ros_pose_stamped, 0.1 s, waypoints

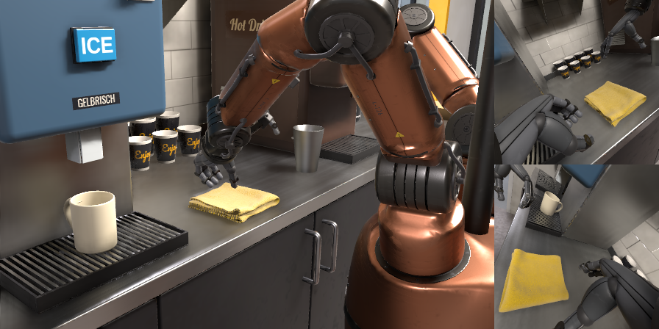R 522 -25 163, -15 9 -98, 68 73 -4, 81, tips 12 -21 98, 18 96 101, 3 99 99, -10 100 96. L 395 218 134, 2 -50 -86, -100 6 -6, 32, tips 12 -17 104, 17 -62 105, 3 -62 105, -10 -62 102. Camera -223 900 446, 61 -74 -29, -77 -64 1
right_pose: {position: {x: 0.5216, y: -0.0248, z: 0.1629}, orientation: {x: -0.368, y: -0.925, z: -0.012, w: 0.088}}
right_gripper: {position: 0.0806}
right_thumb: {thumb_x: 0.0123, thumb_y: -0.0207, thumb_z: 0.0979}
right_index: {index_x: 0.0176, index_y: 0.0963, index_z: 0.1011}
right_middle: {middle_x: 0.0030, middle_y: 0.0993, middle_z: 0.0991}
right_ring: {ring_x: -0.0104, ring_y: 0.0998, ring_z: 0.0962}
left_pose: {position: {x: 0.3954, y: 0.2181, z: 0.1342}, orientation: {x: 0.658, y: -0.707, z: 0.198, w: 0.170}}
left_gripper: {position: 0.0318}
left_thumb: {thumb_x: 0.0124, thumb_y: -0.0172, thumb_z: 0.1042}
left_index: {index_x: 0.0173, index_y: -0.0617, index_z: 0.1051}
left_middle: {middle_x: 0.0031, middle_y: -0.0616, middle_z: 0.1052}
left_ring: {ring_x: -0.0103, ring_y: -0.0618, ring_z: 0.1020}

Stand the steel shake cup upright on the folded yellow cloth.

right_pose: {position: {x: 0.5153, y: -0.0494, z: 0.1677}, orientation: {x: -0.433, y: -0.893, z: -0.047, w: 0.112}}
right_thumb: {thumb_x: 0.0121, thumb_y: -0.0203, thumb_z: 0.0981}
right_index: {index_x: 0.0174, index_y: 0.0991, index_z: 0.0979}
right_middle: {middle_x: 0.0031, middle_y: 0.0994, middle_z: 0.0990}
right_ring: {ring_x: -0.0103, ring_y: 0.1000, ring_z: 0.0961}
left_pose: {position: {x: 0.3953, y: 0.2179, z: 0.1345}, orientation: {x: 0.658, y: -0.704, z: 0.203, w: 0.174}}
left_gripper: {position: 0.0317}
left_thumb: {thumb_x: 0.0123, thumb_y: -0.0174, thumb_z: 0.1046}
left_middle: {middle_x: 0.0031, middle_y: -0.0617, middle_z: 0.1052}
left_ring: {ring_x: -0.0103, ring_y: -0.0619, ring_z: 0.1020}
